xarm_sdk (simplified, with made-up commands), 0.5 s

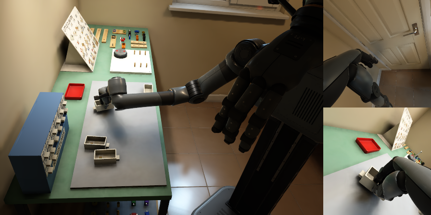R 431 -677 55, -3 -10 -99, -21 -97 10, 0, tips 16 41 123, 24 55 124, 6 53 125, -13 40 60. L 603 60 581, 0 0 -100, -100 0 0, 96, tips 17 13 122, 29 -106 123, 6 -107 125, -18 -107 121. Camera 923 182 812, -57 -55 -61, -75 65 11
right.set_servo_cartesian([430.9, -677.1, 54.8, 174.0, 0.5, -12.0])
right.set_gripper_position(0)
right.move_thumb(16.3, 41.2, 123.0)
right.move_index(24.2, 55.0, 124.3)
right.move_middle(5.6, 53.0, 124.8)
right.move_ring(-13.2, 40.2, 59.9)
left.set_servo_cartesian([603.2, 59.8, 580.9, 179.9, 0.0, -90.0])
left.set_gripper_position(850)
left.move_thumb(16.9, 12.7, 122.0)
left.move_index(29.1, -106.0, 123.5)
left.move_middle(5.6, -106.9, 124.6)
left.move_ring(-18.0, -107.0, 121.0)

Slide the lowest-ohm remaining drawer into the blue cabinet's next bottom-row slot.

right.set_servo_cartesian([422.2, -676.8, 55.0, 174.0, 0.1, 8.8])
right.move_thumb(22.3, 74.2, 105.0)
right.move_index(23.2, 37.5, 115.7)
right.move_middle(5.6, 34.0, 113.7)
right.move_ring(-13.2, 40.6, 57.8)
left.set_servo_cartesian([603.1, 59.6, 580.8, 179.9, 0.0, -90.0])
